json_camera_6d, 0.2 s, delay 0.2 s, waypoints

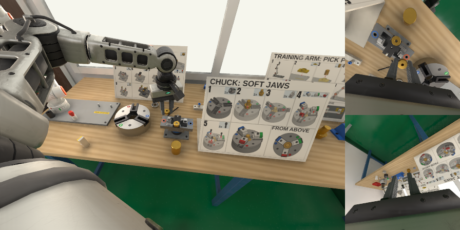R 475 164 72, 27 22 94, -88 -35 34, 26. L -23 -18 530, -1 70 71, -96 20 -21, 23. Base. Head 29 46. Camera 497, 0 -70 -72
{"right": {"position": [0.475, 0.164, 0.072], "rotation": [-0.399, 0.912, -0.098, -0.875, -0.347, 0.336], "gripper": 0.026}, "left": {"position": [-0.023, -0.018, 0.530], "rotation": [0.286, 0.686, -0.669, -0.958, 0.199, -0.206], "gripper": 0.023}, "base": [0.000, 0.000, 0.000], "head": [0.501, 0.798]}

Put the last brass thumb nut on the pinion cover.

{"right": {"position": [0.475, 0.164, 0.072], "rotation": [-0.399, 0.912, -0.098, -0.876, -0.347, 0.335], "gripper": 0.026}, "left": {"position": [0.023, -0.015, 0.556], "rotation": [0.402, 0.658, -0.637, -0.916, 0.291, -0.277], "gripper": 0.013}, "base": [0.000, 0.000, 0.000], "head": [0.498, 0.797]}
